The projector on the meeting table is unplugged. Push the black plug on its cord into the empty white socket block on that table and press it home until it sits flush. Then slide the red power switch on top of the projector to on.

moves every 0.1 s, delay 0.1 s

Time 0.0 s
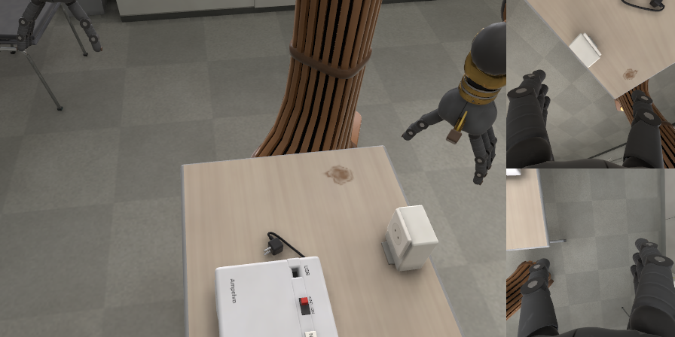C551 R396640450492592461401487491126t500425645i523574647m500574647r477574647e448627532 L592657386500600500421500562126t500576645i523426647m500426647r477426647e653572439

hold
Li500498499r500498499
Li500490495r500490495
Li500486493r500486493
Li500480489r500480489
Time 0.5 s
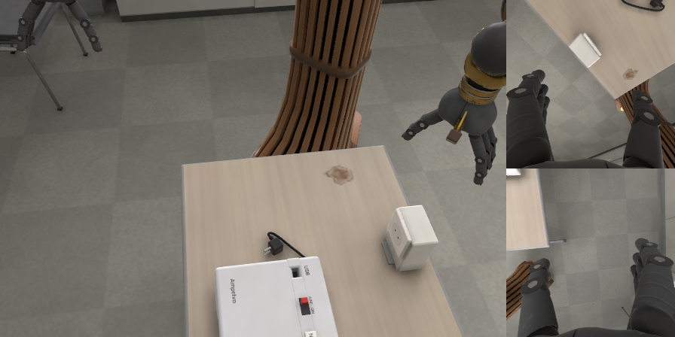C551 R396640450492592460401487491126t500425645i523574647m500574647r477574647e448627532 L592657386500600500421500562126t500576645i523421644m500426647r477421644e653572439

Li500484491r500484491
Li500487491r500487491
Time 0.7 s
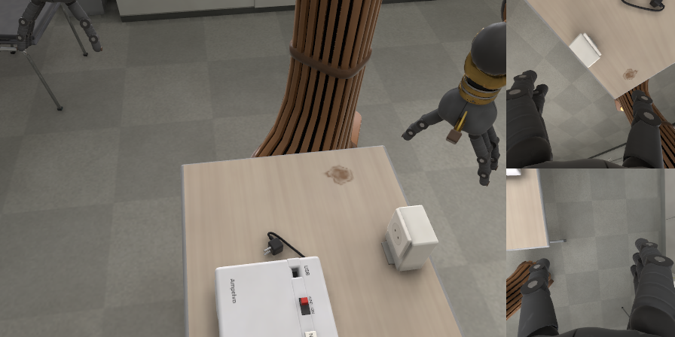C551 R396640450492592460401487491126t500425645i523574647m500574647r477574647e448627532 L592657386500600500421500562126t500576645i523409638m500426647r477409638e653572439

Li500491492r500491492
hold
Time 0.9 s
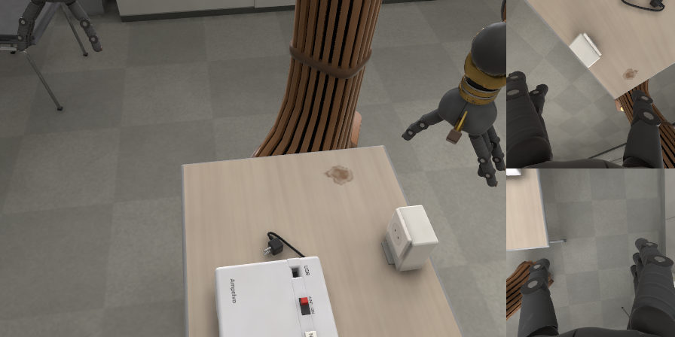C551 R396640450492592460401487491126t500425645i523574647m500574647r477574647e448627532 L592657386500600500421500562126t500576645i523403634m500426647r477403634e653572439

Lt500503498i500500499m500502500r500500499
Lt500504497i500511508m500503500r500512509
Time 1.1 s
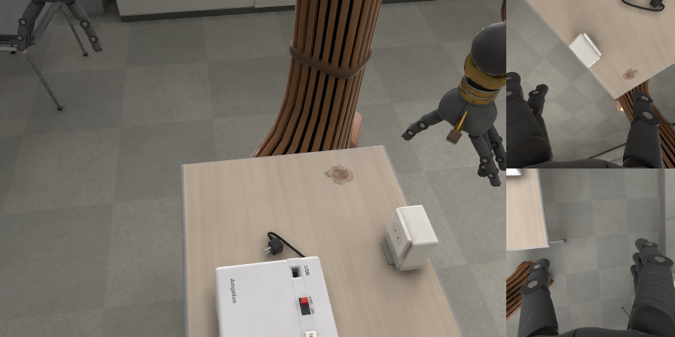C551 R396640450492592460401487491126t500425645i523574647m500574647r477574647e448627532 L592657386500600500421500562126t500576645i523400631m500426647r477400631e653572439

Lt500498500i500509508m500515504r500513509
Lt500485506i500508506m500515504r500513509
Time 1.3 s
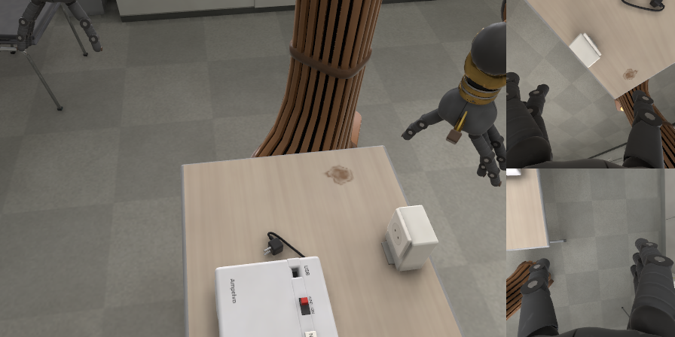C551 R396640450492592460401487491126t500425645i523574647m500574647r477574647e448627532 L592657386500600500421500562126t500578643i523404634m500429647r477404634e653572439

Lt500482507i500505503m500515504r500514508
Lt500484505i500503502m500515502r500512506
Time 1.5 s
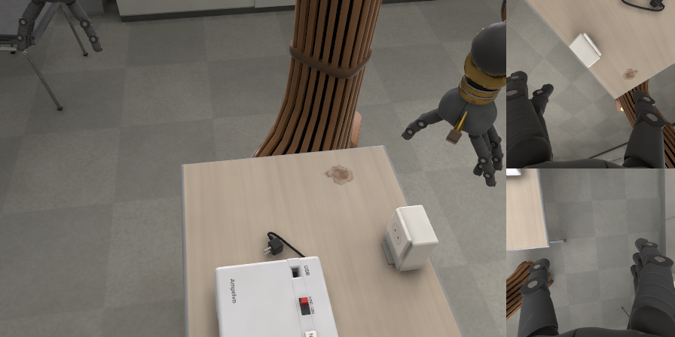C551 R396640450492592460401487491126t500425645i523574647m500574647r477574647e448627532 L592657386500600500421500562120t500575645i523407637m500437649r477411638e653572439

Lm500514502r500510505
Lt500494501m500511501r500507503
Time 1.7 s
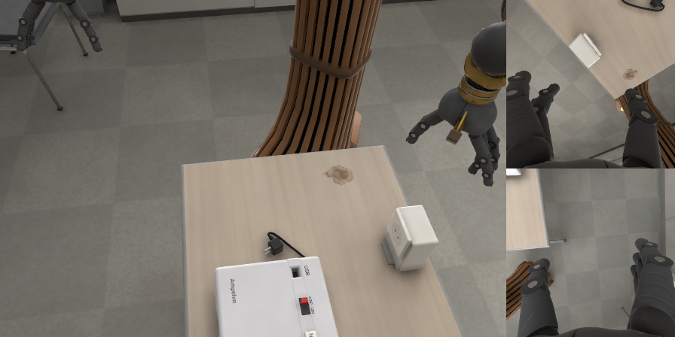C551 R396640450492592460401487491126t500425645i523574647m500574647r477574647e448627532 L592657386500600500421500562101t500564649i523410639m500444651r477418643e653572439

Lt500494501m500509500r500506502
Lt500494500
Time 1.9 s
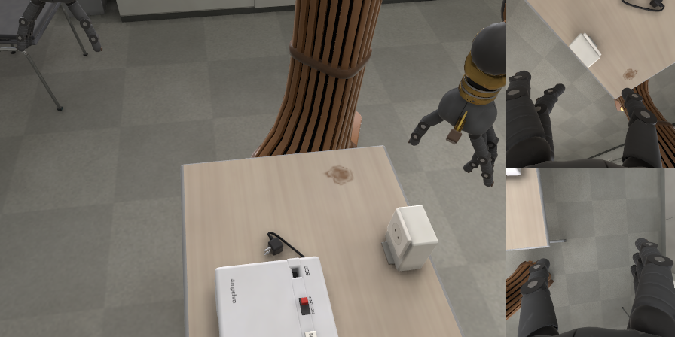C551 R396640450492592460401487491126t500425645i523574647m500574647r477574647e448627532 L592657386500600500421500562089t500560650i523410639m500453652r477423645e653572439

Lt500494500m500505499r500504500
Lt500494500m500505499r500504500
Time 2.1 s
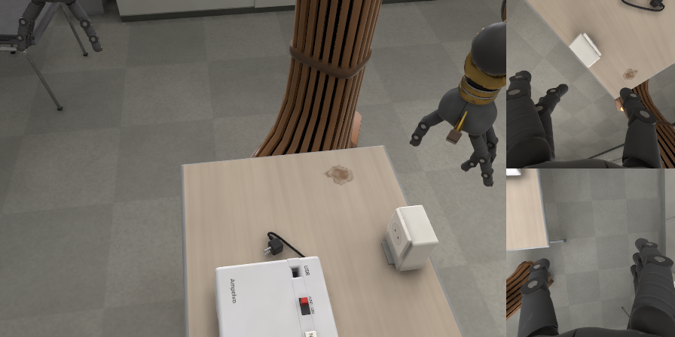C551 R396640450492592460401487491126t500425645i523574647m500574647r477574647e448627532 L592657386500600500421500562082t500557650i523410639m500457652r477426646e653572439

Lt500494500m500505499r500504500
Lt500494500m500505499r500505501
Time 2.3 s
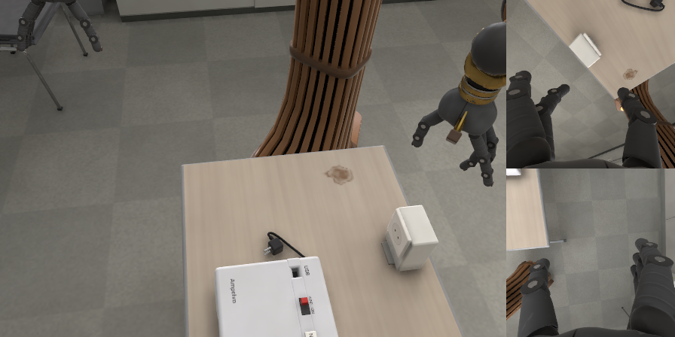C551 R396640450492592460401487491126t500425645i523574647m500574647r477574647e448627532 L592657386500600500421500562073t500552650i523410639m500461651r477430646e653572439

R500502500 L500502500t500494499m500504498r500506501e501502501
R500507500e500507500 L500507500t500494499m500504498e500507500
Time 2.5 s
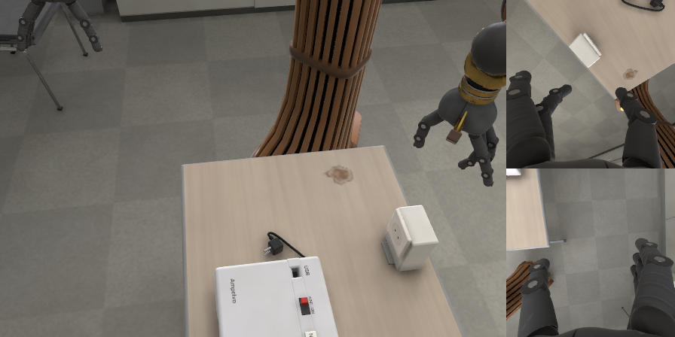C551 R396640450492592461401487491126t500425645i523574647m500574647r477574647e448627532 L592657386500600500421500562067t500548650i523410639m500464650r477433647e653572439

R500514500e500515500 L500514500t500494499m500504498r500503500e500514500
R500520500e500520500 L500520500t500494499m500504498e500524501
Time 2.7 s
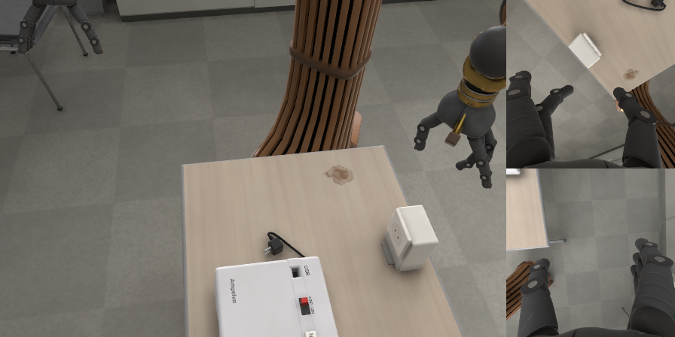C551 R396644450492592460401487491126t500425645i523574647m500574647r477574647e448630532 L592660386500600500421500562061t500545649i523410639m500466649r477436647e653575440

R500525500e501522501 L500525500t500494499m500504498e500536504
R500524500e501522501 L500524500t500494499e500534504
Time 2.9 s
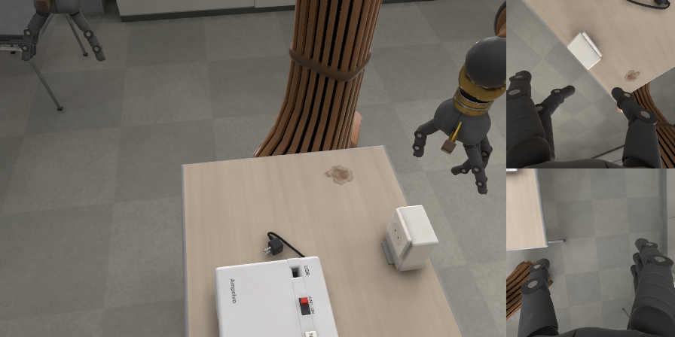C551 R396648450492592461401487491126t500425645i523574647m500574647r477574647e448633532 L592664386500600500421500562057t500543649i523410639m500468648r477436647e653579440

R501522501e501521501 L500522500t500494498e500527502
R501520501e500520500 L500520501t500494498e500522501
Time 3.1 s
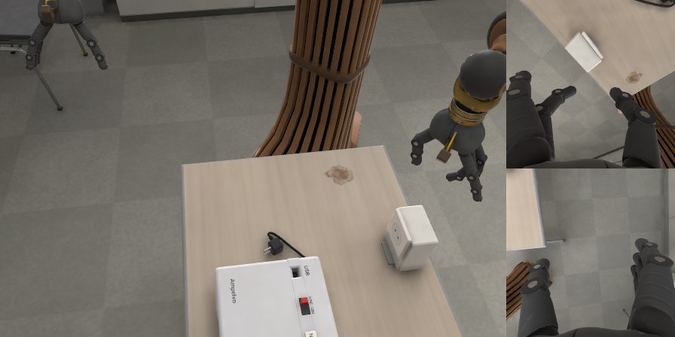C551 R396655450492592461401487490126t500425645i523574647m500574647r477574647e449640532 L592671386500600500421500562051t500539648i523410639m500470647r477436647e653590441

R500519500e500520500 L500519501t500495498e500519500
R500519500e500520500 L500519500t500494497e500520500
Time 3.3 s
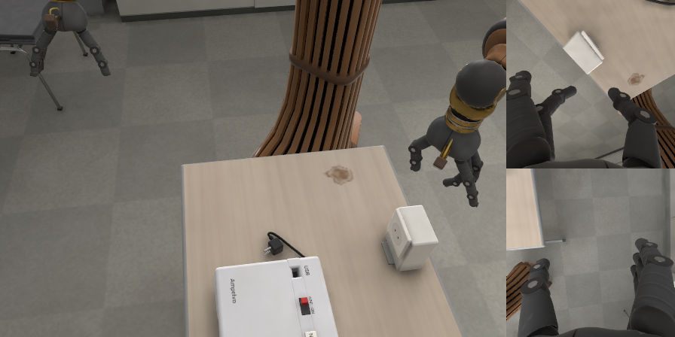C551 R396658450492592461401487490126t500425645i523574647m500574647r477574647e449642533 L592674386500600500421500562048t500536647i523410639m500470647r477436647e653592441

R500519500e500520500 L500519500e500520500
R500518500e499519500 L500518500e500517499
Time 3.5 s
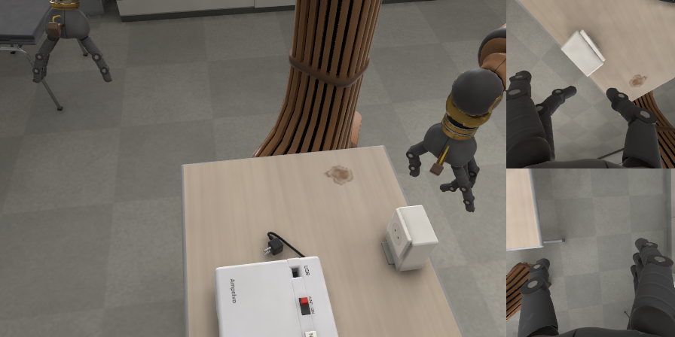C551 R396664450492592460401487491126t500425645i523574647m500574647r477574647e449649532 L592680386500600500421500562044t500532645i523410639m500470647r477436647e653599441

R500518500e499519500 L500519500e500518499
R500516501e499519499 L500517501e500512497
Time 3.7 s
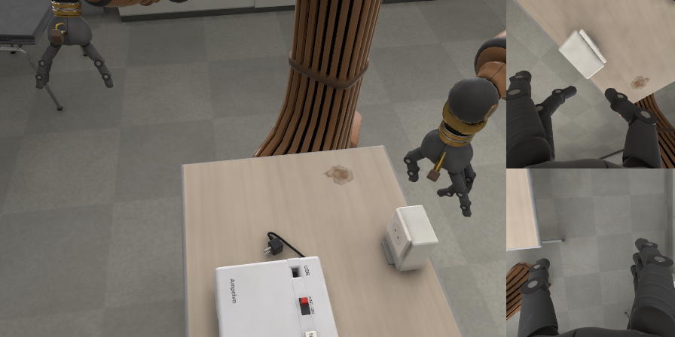C551 R396667450492592460401487490126t500425645i523574647m500574647r477574647e449651532 L592683386500600500421500562043t500531645i523410639m500470647r477436647e653600441

R500511501e498516499 L500511501e500498494
hold
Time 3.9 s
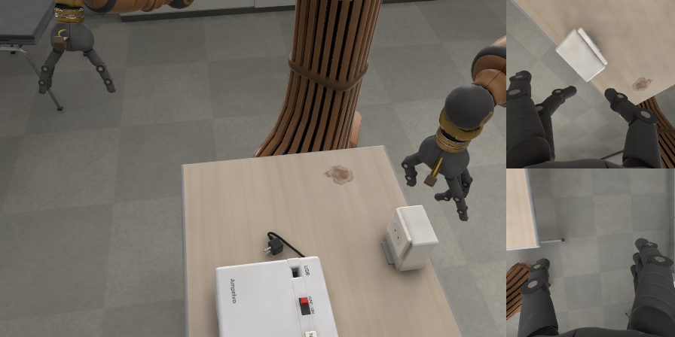C551 R396670450492592461401487491126t500425645i523574647m500574647r477574647e448657532 L592687386500600500421500562043t500531645i523410639m500470647r477436647e653603440

L500500500
hold
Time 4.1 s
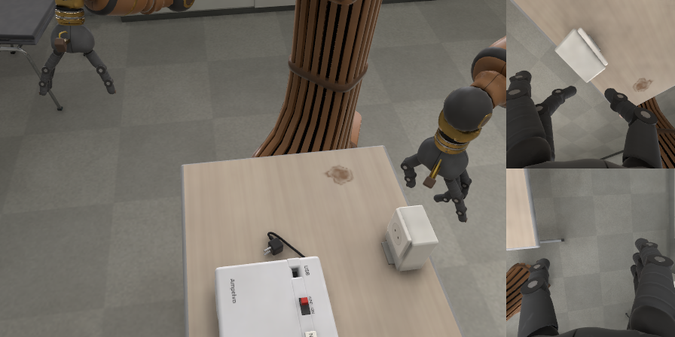C551 R396670450492591460401487491126t500425645i523574647m500574647r477574647e448657532 L591687386500600500421500562043t500531645i523410639m500470647r477436647e653602439

hold
hold
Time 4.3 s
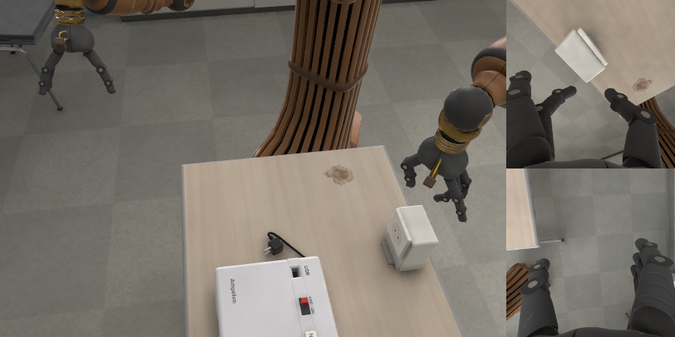C551 R396670450492592460401487491126t500425645i523574647m500574647r477574647e448657532 L591687386500600500421500562043t500531645i523410639m500470647r477436647e653603440

L494500499501498505500
L487499497502495509500
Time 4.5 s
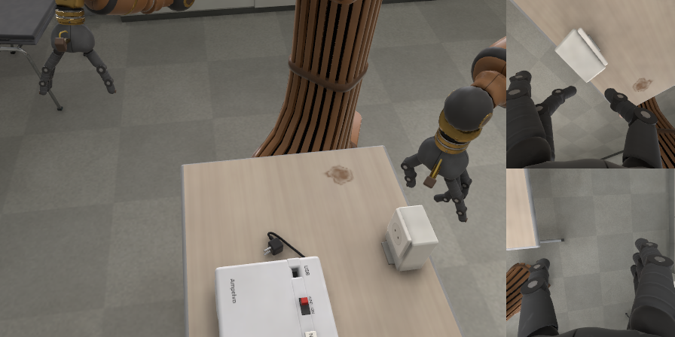C551 R396670450492592461401487491126t500425645i523574647m500574647r477574647e448657532 L591687386499600500421499561043t500531645i523410639m500470647r477436647e653603440

L483498495502493512500
L480497494502492515500
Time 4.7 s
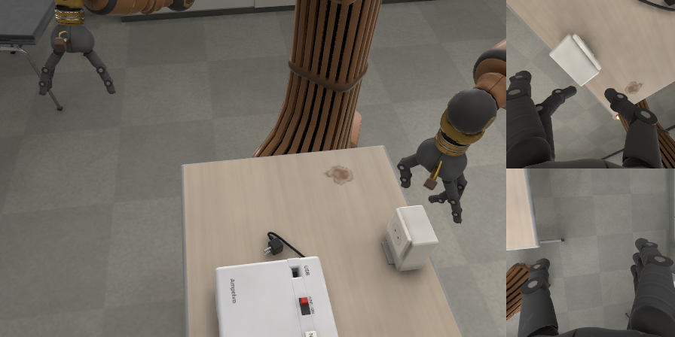C551 R396671450492592461401487491126t500425645i523574647m500574647r477574647e448657532 L587687385491600502419491557043t500531645i523410639m500470647r477436647e653603440

L480495492502492516500
L479493490502492516500
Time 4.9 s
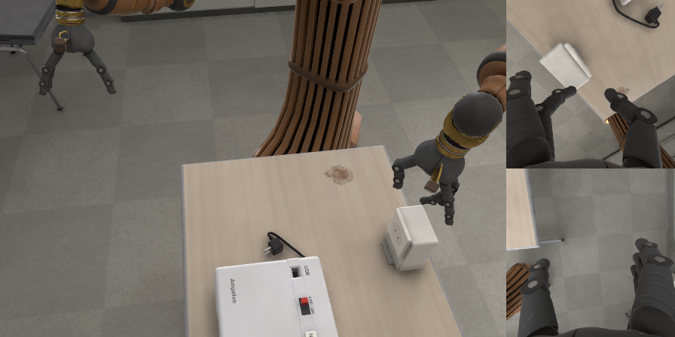C551 R396671450492592461401487491126t500425645i523574647m500574647r477574647e448657532 L583686384479598503417481552043t500531645i523410639m500470647r477436647e653603439

L480492488502491516500
L480490486501491516500
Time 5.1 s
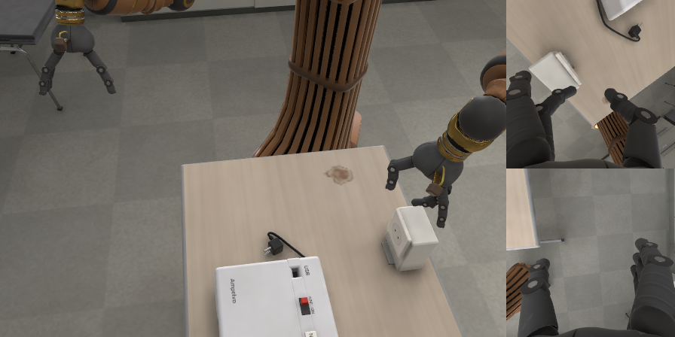C551 R396671450492592460401487491126t500425645i523574647m500574647r477574647e448657532 L577684380464593502417467544043t500531645i523410639m500470647r477436647e653604440

L482489485501491515500
L483487484501490515500
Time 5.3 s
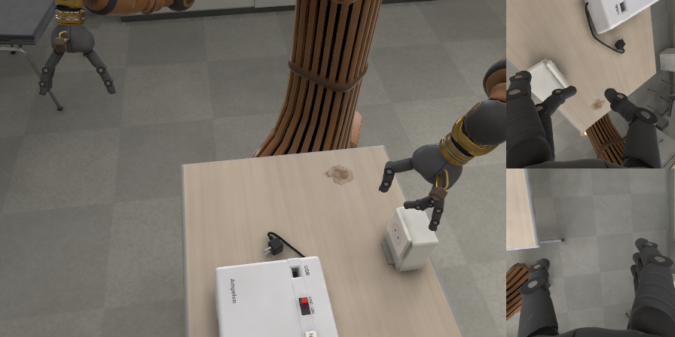C551 R396671450492592461401487491126t500425645i523574647m500574647r477574647e448657532 L572681377454589500418457538043t500531645i523410639m500470647r477436647e653607440

L483486484501490515500
L485485482500490515500
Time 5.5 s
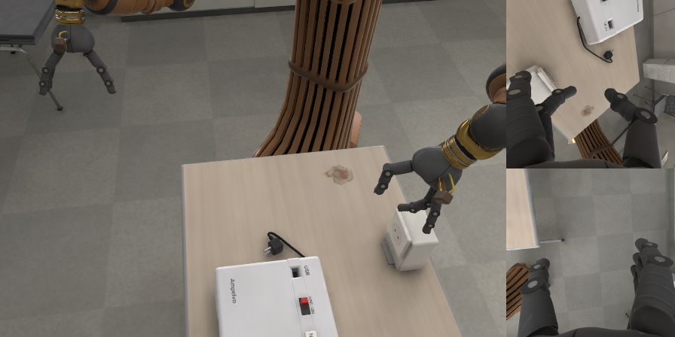C551 R396671450492592461401487491126t500425645i523574647m500574647r477574647e448657532 L569679374446584498420450533043t500531645i523410639m500470647r477436647e653608440

L486484481499490516500
L487484480499491516500
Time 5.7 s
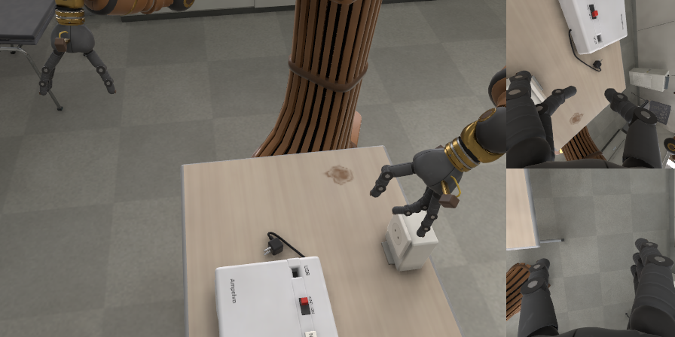C551 R396671450492592461401487491126t500425645i523574647m500574647r477574647e448657532 L565674369435575492426438526043t500531645i523410639m500470647r477436647e652609441

L489483480500490515500
L490481479500490515500
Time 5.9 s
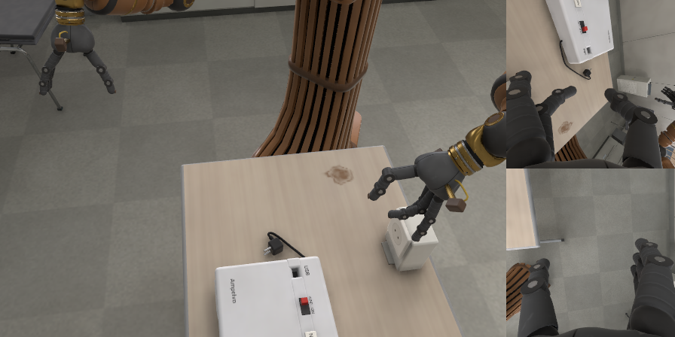C551 R396671450492592460401487491126t500425645i523574647m500574647r477574647e448657532 L563671365429569488430432522043t500531645i523410639m500470647r477436647e652611441

L491481478499490515500
L492480478499490515500
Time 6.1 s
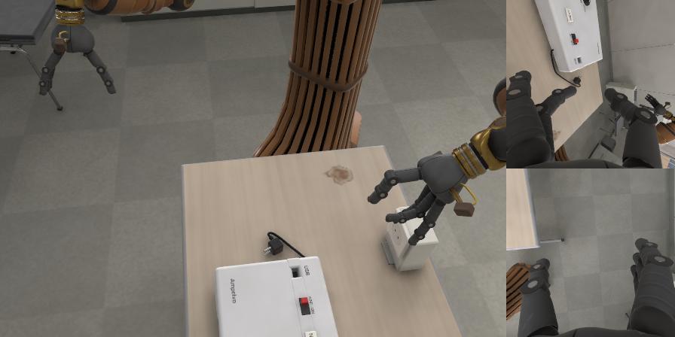C551 R396671450492592461401487491126t500425645i523574647m500574647r477574647e448657532 L560666359421558481439423516043t500531645i523410639m500470647r477436647e651614441

L494480478499490515500
L495479477499490515500
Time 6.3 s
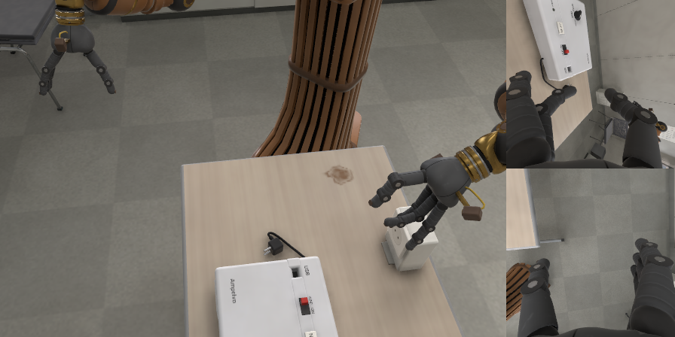C551 R396671450492592461401487491126t500425645i523574647m500574647r477574647e448657532 L558661354417549475447416512043t500531645i523410639m500470647r477436647e650616441

L496479477499489515500
L497479478499489515500
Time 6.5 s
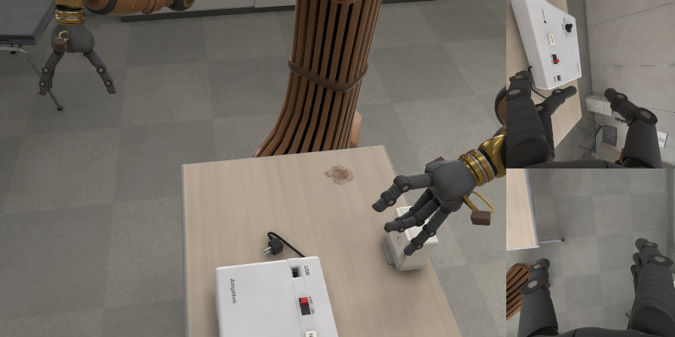C551 R396671450492592461401487491126t500425645i523574647m500574647r477574647e448657532 L558657350414542469454412509043t500531645i523410639m500470647r477436647e650618441

L498480478499490515500
L498479478499490515500
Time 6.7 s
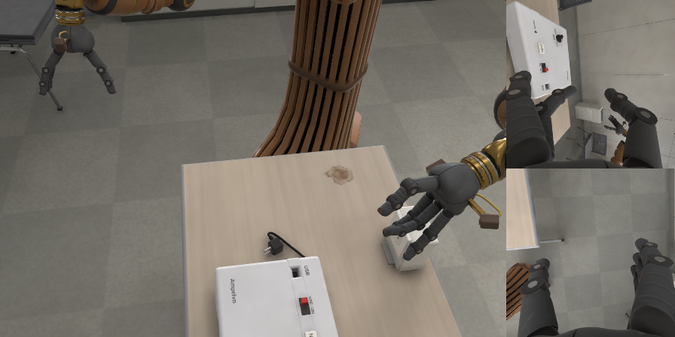C551 R396671450492592460401487491126t500425645i523574647m500574647r477574647e448657532 L557651343413529461466406505043t500531645i523410639m500470647r477436647e648622441

L497479479499490515500
L497479480498491515500
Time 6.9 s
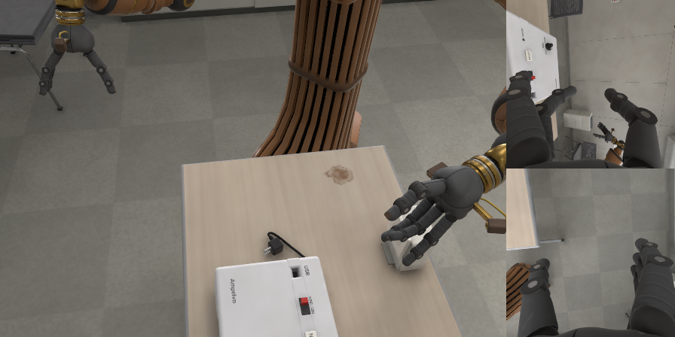C551 R396671450492592461401487491126t500425645i523574647m500574647r477574647e448657532 L556646338413519454477403504043t500531645i523410639m500470647r477436647e646625441

L495479481498491516500
L493479482499491516500
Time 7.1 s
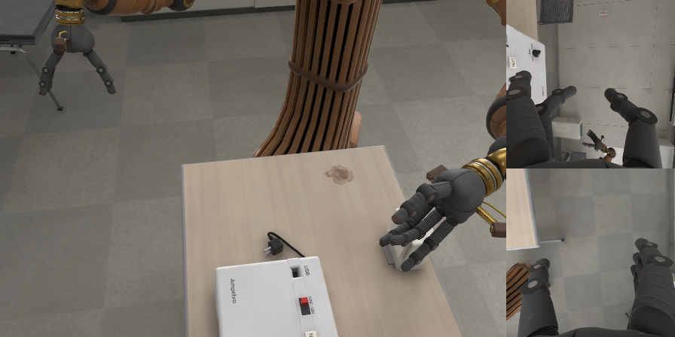C551 R396671450492592461401487491126t500425645i523574647m500574647r477574647e448657532 L555641334415508448488401504043t500531645i523410639m500470647r477436647e643629441

L490478484499492516500
L487477486498492516500
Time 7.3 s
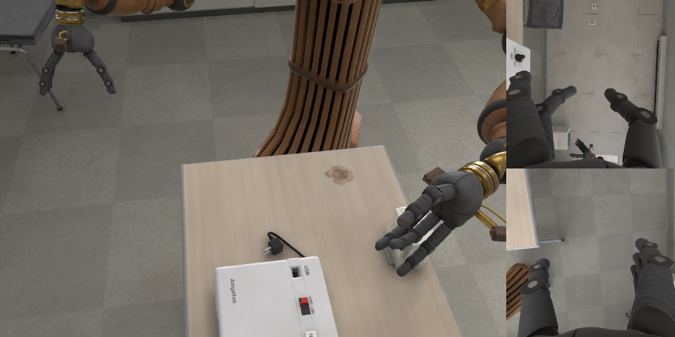C551 R396671450492592461401487491126t500425645i523574647m500574647r477574647e448657532 L554638331417500444497400504043t500531645i523410639m500470647r477436647e641631441

L481476488497493517500
L475474491497494517500
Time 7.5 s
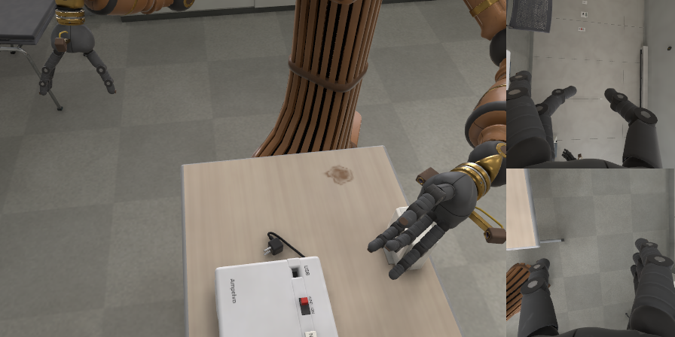C551 R396671450492592460401487491126t500425645i523574647m500574647r477574647e448657532 L549631327422486439513401506043t500531645i523410639m500470647r477436647e633639440

L468472495497494516500
L463471498498494516500
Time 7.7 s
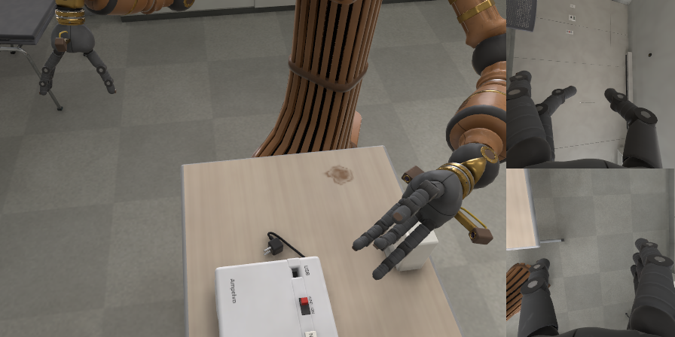C551 R396671450492592461401487491126t500425645i523574647m500574647r477574647e448657532 L545626326426478436522403508043t500531645i523410639m500470647r477436647e629642439

L459472501500494516500
L457475504503495515500
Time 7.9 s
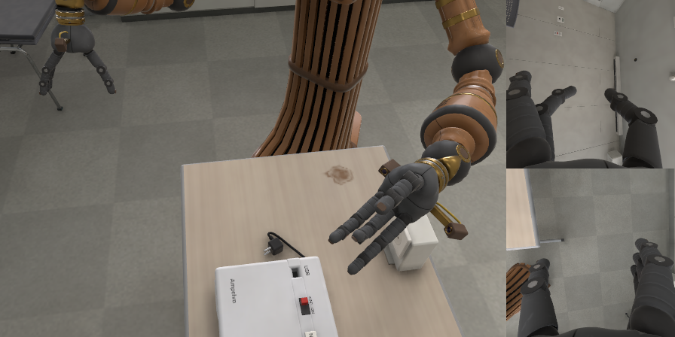C551 R396671450492592461401487491126t500425645i523574647m500574647r477574647e448657532 L536620325432468433534406511043t500531645i523410639m500470647r477436647e620648438

L459484505508495513500
L465495504512495510500
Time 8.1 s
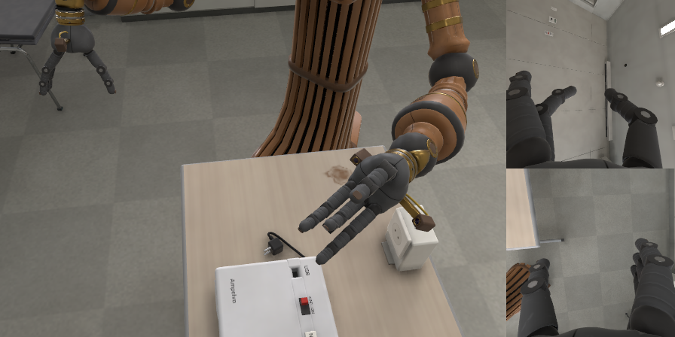C551 R396671450492592461401487491126t500425645i523574647m500574647r477574647e448657532 L524614326440464428545411507043t500531645i523410639m500470647r477436647e604655439

L473507502514495508500
L480517501516496506500
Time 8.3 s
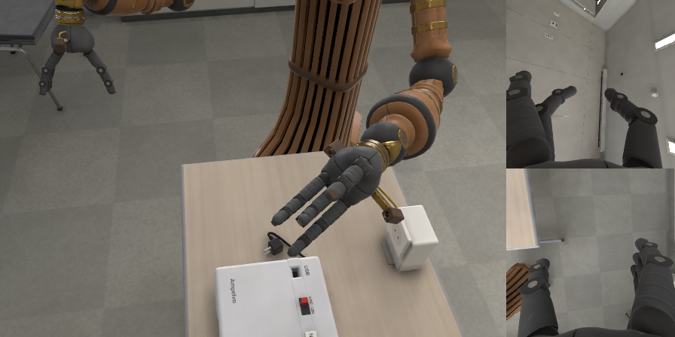C551 R396671450492592461401487491126t500425645i523574647m500574647r477574647e448657532 L518616327446468422551414500043t500531645i523410639m500470647r477436647e596658440

L485524502517498504500
L489529503518498502500
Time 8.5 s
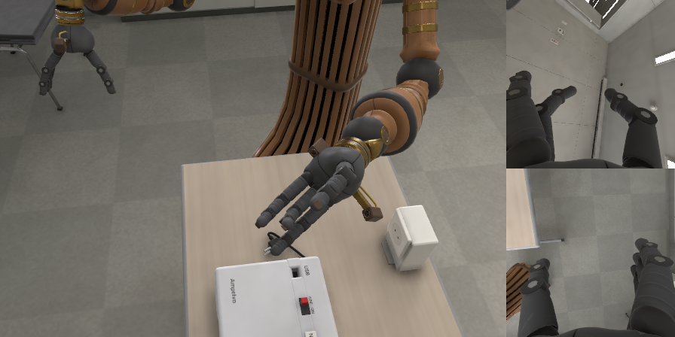C551 R396671450492592461401487491126t500425645i523574647m500574647r477574647e448657532 L515619327448474419554416492043t500531645i523410639m500470647r477436647e593659441

L491531504518498502500
L492533505517499502500
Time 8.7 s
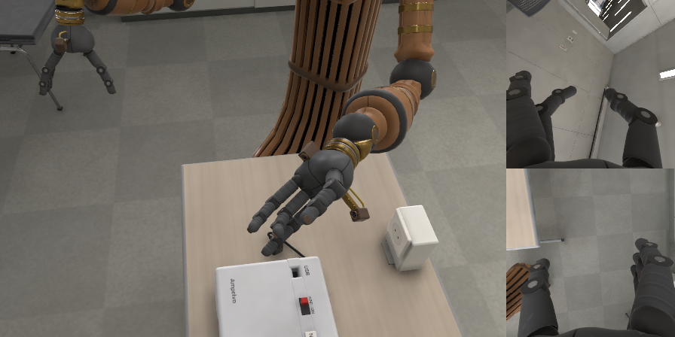C551 R396671450492592461401487491126t500425645i523574647m500574647r477574647e448657532 L512628328450488414555419479043t500531645i523410639m500470647r477436647e589661444

L494535506518499501500
L495537507518499500500
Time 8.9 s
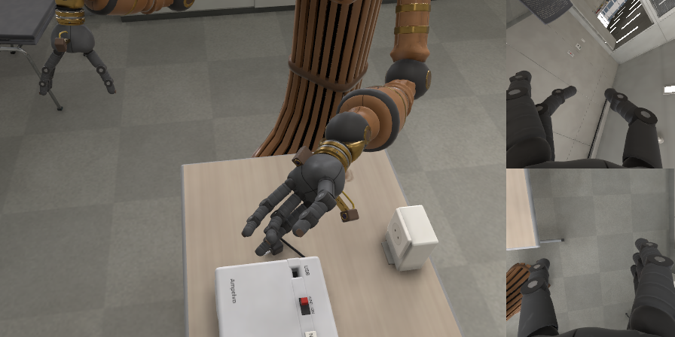C551 R396671450492592461401487491126t500425645i523574647m500574647r477574647e448657532 L511637329451499413556424469043t500531645i523410639m500470647r477436647e588662446

L496538509518499500500
L497538510518499500500
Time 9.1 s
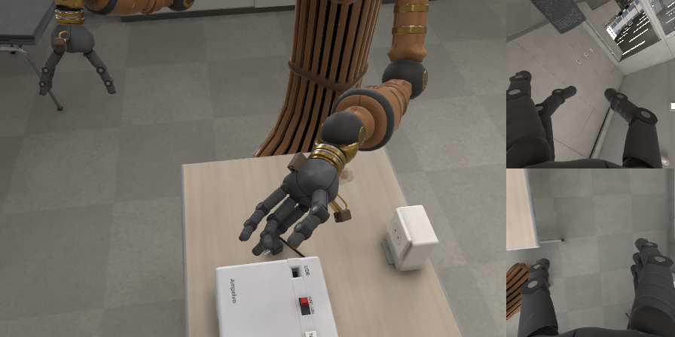C551 R396671450492592461401487491126t500425645i523574647m500574647r477574647e448657532 L510646331451511413557429459043t500531645i523410639m500470647r477436647e587664448

L498538512518499499500
L499539515518499499500
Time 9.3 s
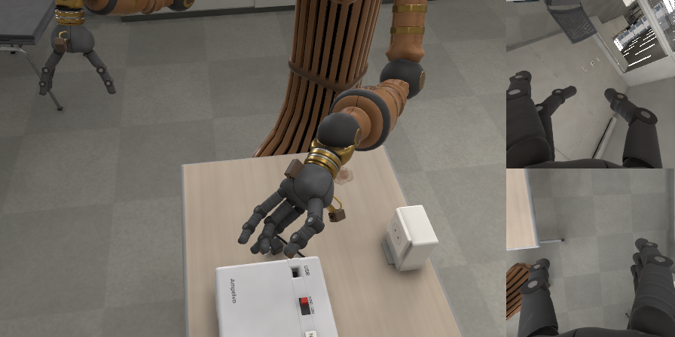C551 R396671450492592461401487491126t500425645i523574647m500574647r477574647e448657532 L509655334452523415557435450043t500531645i523410639m500470647r477436647e586665449

L500539517518499499500
L500539518518499499500
